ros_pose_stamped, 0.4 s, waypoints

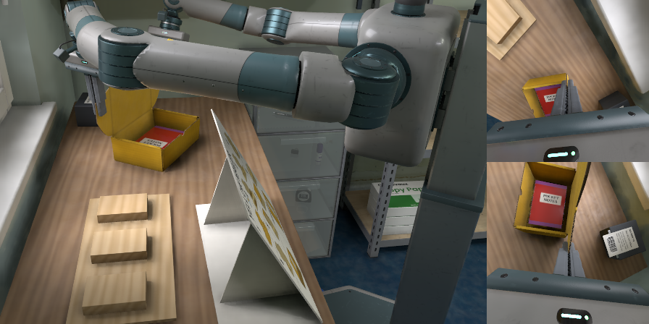R 802 -151 932, 1 40 -91, 100 8 5, 3. L 776 159 955, 7 -13 -99, 100 8 6, 3. Base. Camera -84 1063 1492, 37 -78 -50, -90 -44 3
right_pose: {position: {x: 0.8018, y: -0.1509, z: 0.9320}, orientation: {x: -0.661, y: -0.721, z: -0.157, w: 0.134}}
right_gripper: {position: 0.0026}
left_pose: {position: {x: 0.7756, y: 0.1585, z: 0.9555}, orientation: {x: 0.679, y: 0.730, z: -0.026, w: 0.068}}
left_gripper: {position: 0.0026}
base: {forward: 0.0000, left: 0.0000, turn_left: 0.000}

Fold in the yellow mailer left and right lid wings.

right_pose: {position: {x: 0.7908, y: -0.1488, z: 0.9307}, orientation: {x: -0.714, y: -0.667, z: -0.173, w: 0.126}}
right_gripper: {position: 0.0000}
left_pose: {position: {x: 0.7653, y: 0.1557, z: 0.9533}, orientation: {x: 0.622, y: 0.779, z: -0.026, w: 0.073}}
left_gripper: {position: 0.0000}
